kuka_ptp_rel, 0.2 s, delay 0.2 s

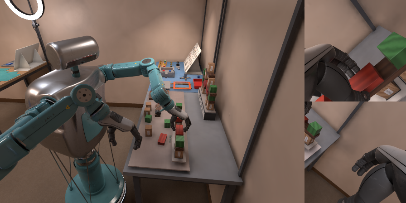R joints 124 68 -82 123 86 -85 48, 470 -269 292, 0 -1 -100, 99 15 0, 62, tips 15 8 124, 21 85 126, 4 85 125. L joints 111 15 -104 84 63 -73 86, 625 47 135, 1 -1 -100, -99 -16 -1, 41, tips 15 -19 124, 21 -75 125, 4 -75 125. Torso joints 230. Base. Camera 698 -674 729, -25 82 -51, 96 28 -3

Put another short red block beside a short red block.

R: PTP_REL {A1 -1.12, A2 -9.82, A3 -3.88, A4 -0.56, A5 -5.52, A6 0.16, A7 10.65}
R: GRIP(52.6)
R: SET_thumb({thumb_x 0.0, thumb_y -2.1, thumb_z 0.1})
R: SET_middle({middle_x 0.0, middle_y -3.9, middle_z 0.0})
L: PTP_REL {A1 3.48, A2 6.99, A3 1.65, A4 7.60, A5 2.17, A6 -1.49, A7 -2.53}
L: GRIP(53.5)
